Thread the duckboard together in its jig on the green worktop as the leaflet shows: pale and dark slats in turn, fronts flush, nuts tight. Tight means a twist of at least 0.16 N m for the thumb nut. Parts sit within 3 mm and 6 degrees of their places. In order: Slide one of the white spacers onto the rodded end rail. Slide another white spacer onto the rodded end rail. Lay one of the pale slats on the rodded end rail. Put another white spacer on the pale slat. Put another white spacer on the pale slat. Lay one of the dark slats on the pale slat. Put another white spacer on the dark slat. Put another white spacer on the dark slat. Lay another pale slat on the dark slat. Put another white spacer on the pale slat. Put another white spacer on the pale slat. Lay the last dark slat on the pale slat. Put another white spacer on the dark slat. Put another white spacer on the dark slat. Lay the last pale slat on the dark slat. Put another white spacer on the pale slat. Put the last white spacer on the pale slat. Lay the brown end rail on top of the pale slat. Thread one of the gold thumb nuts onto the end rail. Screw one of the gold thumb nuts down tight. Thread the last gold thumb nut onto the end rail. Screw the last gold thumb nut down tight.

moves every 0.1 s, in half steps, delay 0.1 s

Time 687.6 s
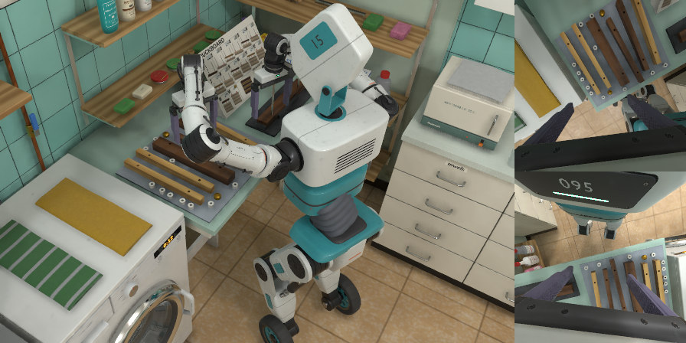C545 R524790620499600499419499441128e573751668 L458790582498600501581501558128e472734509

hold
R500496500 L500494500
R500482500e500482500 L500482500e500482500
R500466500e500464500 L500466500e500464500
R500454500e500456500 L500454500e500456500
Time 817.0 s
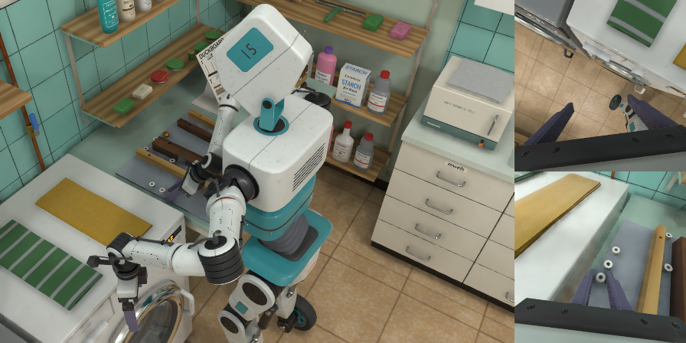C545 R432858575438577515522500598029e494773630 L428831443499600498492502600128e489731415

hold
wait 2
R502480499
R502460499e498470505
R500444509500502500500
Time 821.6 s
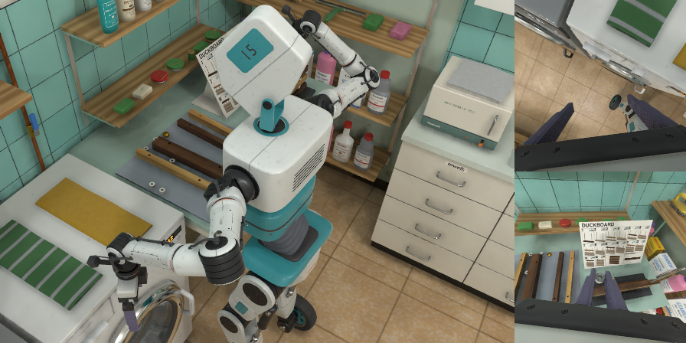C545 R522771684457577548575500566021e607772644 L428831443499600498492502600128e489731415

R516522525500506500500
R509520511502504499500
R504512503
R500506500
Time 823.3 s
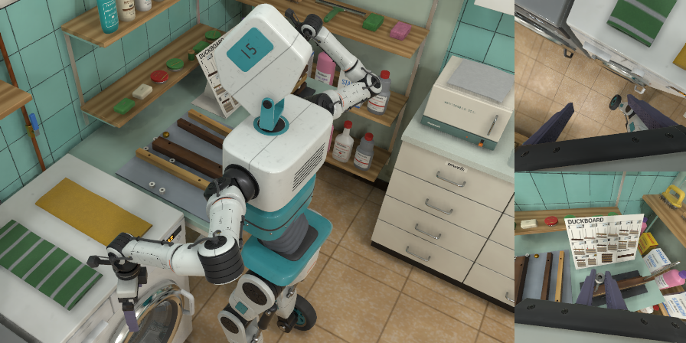C545 R526778691460577550578500562021e609777641 L428831443499600498492502600128e489730415

R500510500
R500510500
R501512502
R501512502
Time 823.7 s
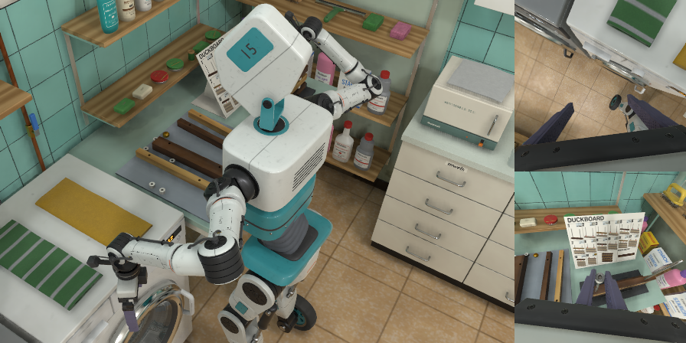C545 R526781691460577550578500562021e609778640 L428831443499600498492502600128e489730415

R500512500
hold
hold
hold
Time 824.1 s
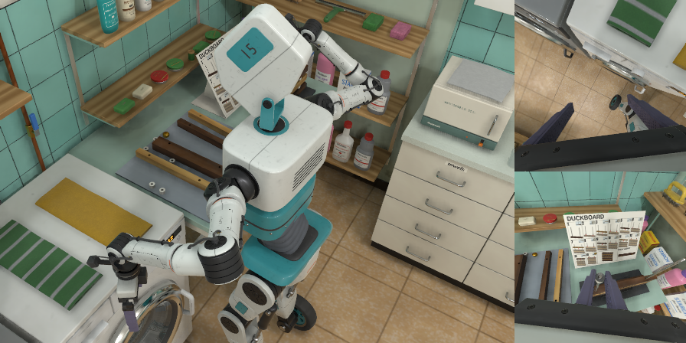C545 R526783691460577550578500562021e610779639 L428831443499600498492502600128e489730415

R500502500
R500514500
R500528500499500498500
R500542500
R500552500
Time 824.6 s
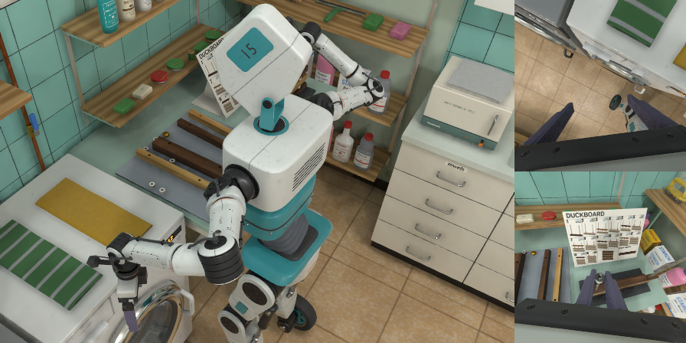C545 R526786691460577550578500562021e611780638 L428831443499600498492502600128e489731415

R500556500
R500554500
R500554500
R500554500
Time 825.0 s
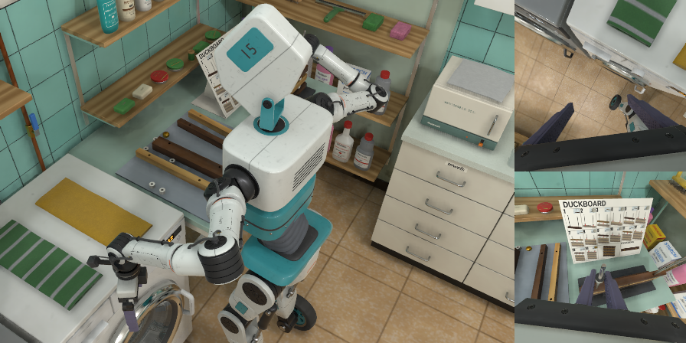C545 R526799691461577550578500562021e614783632 L428831443499600498492502600128e489730415

R500554500
R500554500
R500556500
R500556500
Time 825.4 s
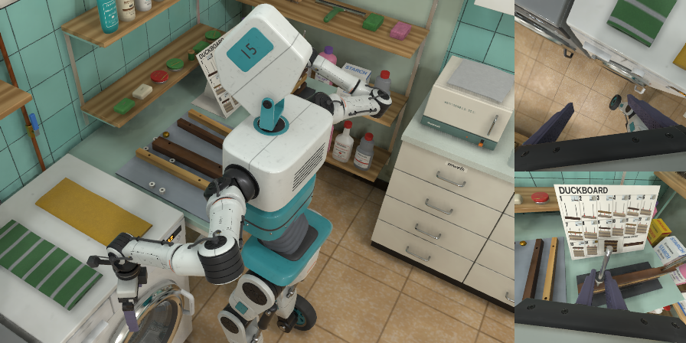C545 R526811691461577550578499562021e617785628 L428831443499600498492502600128e489730415

R500554500
R502552499
R500542500
R500528500
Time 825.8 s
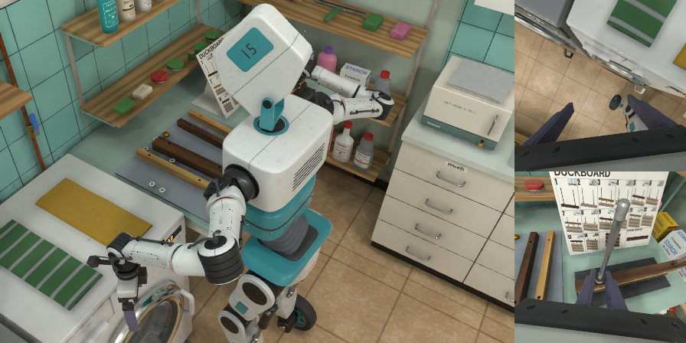C545 R526823691461577550578500562021e619786624 L428831443499600498492502600128e489730415

R500514500
hold
hold
Re499510498
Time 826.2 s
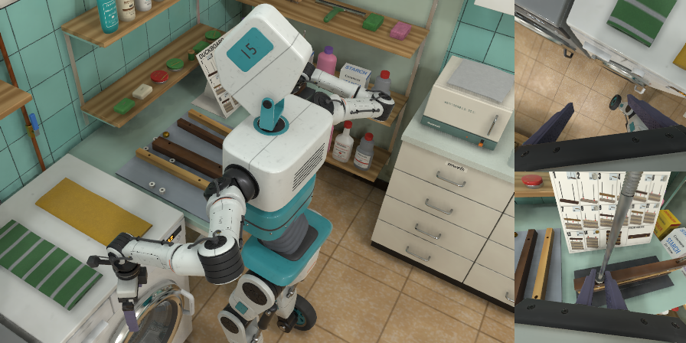C545 R526826691461577550578500562021e620786624 L428831443499600498492502600128e489730415

hold
R500500500500500500515
R500500500500500500513
hold
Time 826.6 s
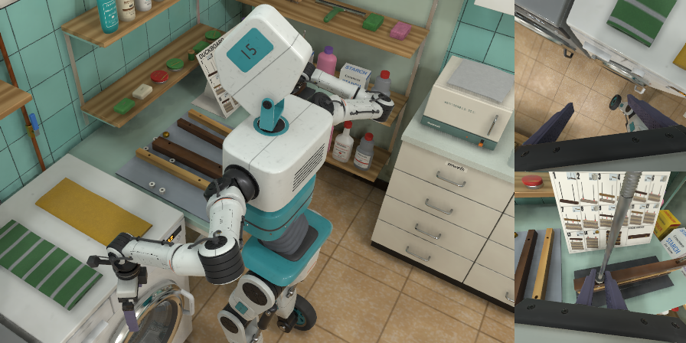C545 R526825691461577550578500562021e619787623 L428831443499600498492502600128e489731415

hold
R502500499
R510494490
R518488479
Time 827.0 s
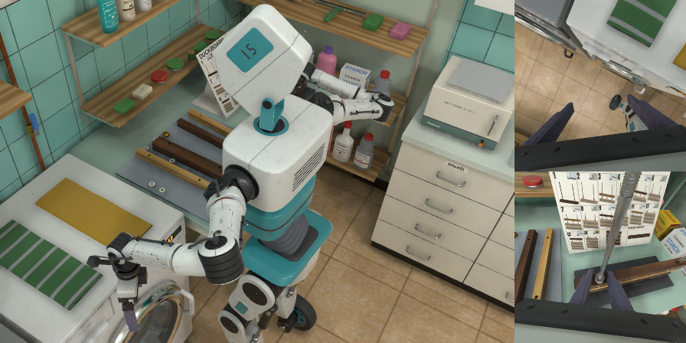C545 R526825691461577550578500562034e619787623 L428831443499600498492502600128e489731415

R526478465
R532474459
R529480466e515512457
R520486478
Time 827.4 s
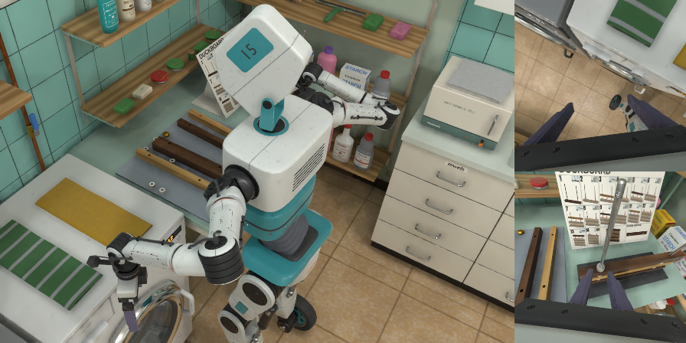C545 R532821683460577550578500562034e623788615 L428831443499600498492502600128e489731415

R508494489
hold
hold
hold
R492502490499494498500
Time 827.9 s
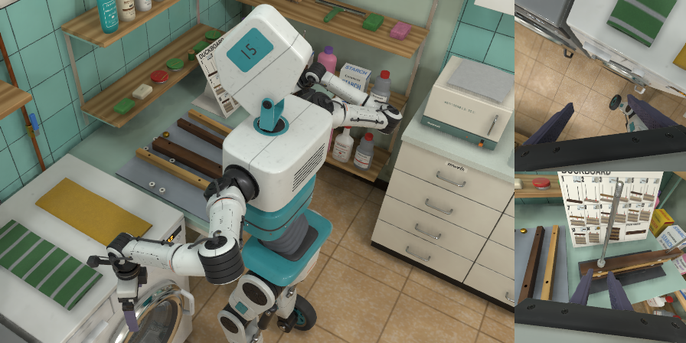C545 R534819681460577550578500562034e624790611 L428831443499600498492502600128e489731415

R484506479496484497500
R474510469495476496500
R469512460494470494500e496494514
R466512455494466494500
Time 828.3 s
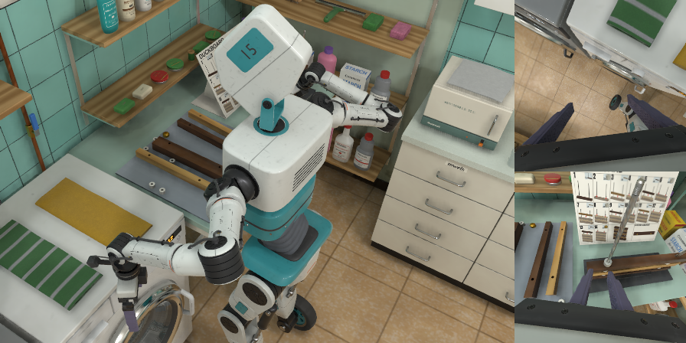C545 R531821677457579544571500570034e624788613 L428831443499600498492502600128e489731415

R466512455494466494500
R465512458496468493500
R462514460496470493500e487486539
R450514468497474495500
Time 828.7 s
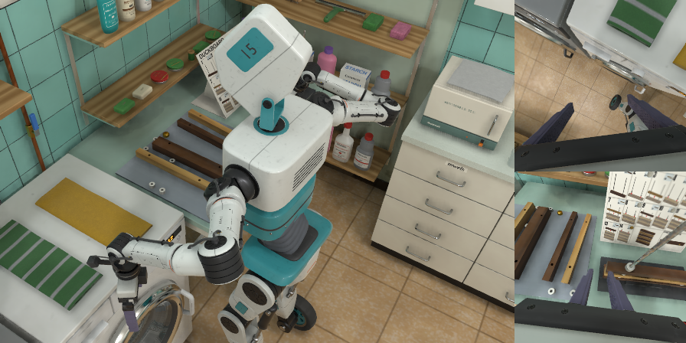C545 R523823667452583530552499586034e623785617 L428831443499600498492502600128e489731415

R438514479496480497500
R424514492498488501500
R415516499501494502500e448442584
R411514497502496503500e435426584
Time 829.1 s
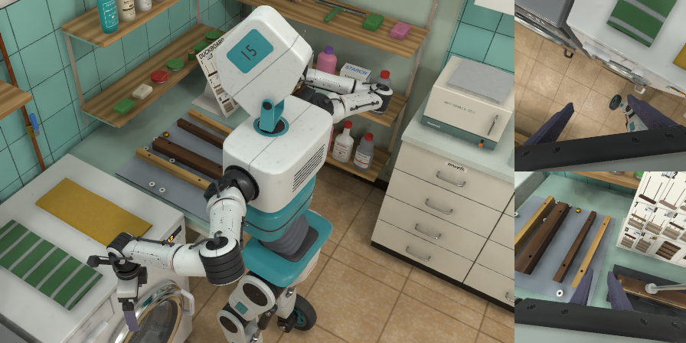C545 R510827662450584521538500593034e617779631 L428831443499600498492502600128e490731415

R408514487502496503500
R409514480500496504500
R410512479500496504500
R414512472502496503500e408466553
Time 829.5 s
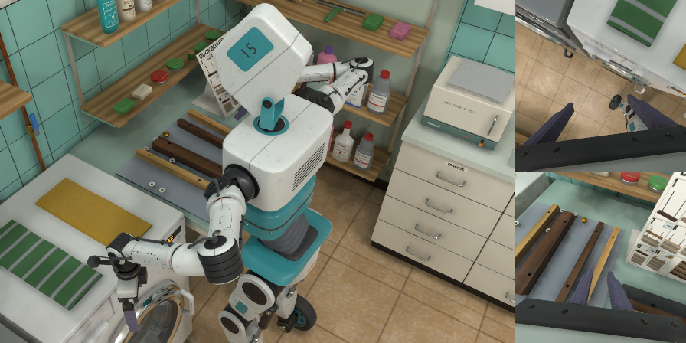C545 R492830661449584520535499594034e600764650 L428831443499600498492502600128e489730415

R417514466502496503500
R419514458500496504500
R419512453500496504496
R421514448500496504500
